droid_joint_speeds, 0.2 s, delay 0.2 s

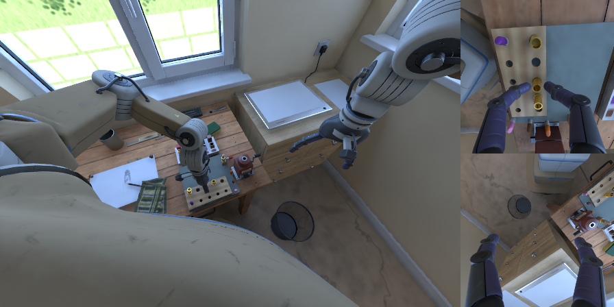R joints 108 11 -100 93 -83 17 81, 390 -124 298, 0 0 -100, 0 100 0, 126, tips 0 -74 146, 0 74 147. L joints 72 30 -113 111 -65 -27 31, 267 219 49, 0 0 -100, 73 68 0, 21, tips 0 19 146, 0 -19 146. Torso joints 570. Base. Camera 83 27 676, 50 20 -84, 37 -93 0

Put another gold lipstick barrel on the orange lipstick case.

[0.00, 0.00, 0.00, 0.00, 0.00, 0.00, 0.00, 0.00, 0.000, 0.000, 0.000, 0.000, 0.000, 0.000, 0.00, 0.00, 0.00, 0.00, 0.00, 0.00, 0.00, 0.87, 0.000, -0.020, 0.000, 0.000, 0.022, 0.000, 0.000, 0.000, 0.000, 0.00]
